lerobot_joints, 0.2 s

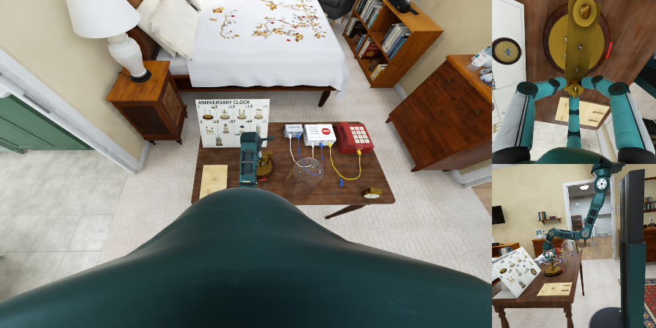R joints 5 17 86 -9 -64 -167, 544 -60 156, 0 -1 -100, -95 30 0, 30, tips 0 -23 152, 20 12 152, -20 12 153. Torso joints 821. Base. Head -3 62. Camera 94 -4 917, 46 -2 -89, -5 -100 0
{"j1.pos": 5.3, "j2.pos": 17.3, "j3.pos": 85.9, "j4.pos": -8.9, "j5.pos": -63.9, "j6.pos": -166.9, "grip.pos": 20, "thumb_x.pos": 0.0, "thumb_y.pos": -23.4, "thumb_z.pos": 152.3, "index_x.pos": 20.1, "index_y.pos": 11.6, "index_z.pos": 152.1, "middle_x.pos": -20.5, "middle_y.pos": 11.8, "middle_z.pos": 152.5, "t1.pos": 821.4, "forward.pos": 0.0, "left.pos": 0.0, "turn_left.pos": 0.0, "pan.pos": -3.0, "tilt.pos": 62.4}

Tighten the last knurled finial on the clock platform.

{"j1.pos": 5.4, "j2.pos": 17.2, "j3.pos": 85.9, "j4.pos": -9.0, "j5.pos": -63.9, "j6.pos": -166.9, "grip.pos": 20, "thumb_x.pos": 0.0, "thumb_y.pos": -22.8, "thumb_z.pos": 152.3, "index_x.pos": 20.2, "index_y.pos": 11.5, "index_z.pos": 152.0, "middle_x.pos": -20.5, "middle_y.pos": 12.1, "middle_z.pos": 152.5, "t1.pos": 821.4, "forward.pos": 0.0, "left.pos": 0.0, "turn_left.pos": 0.0, "pan.pos": -3.0, "tilt.pos": 62.4}
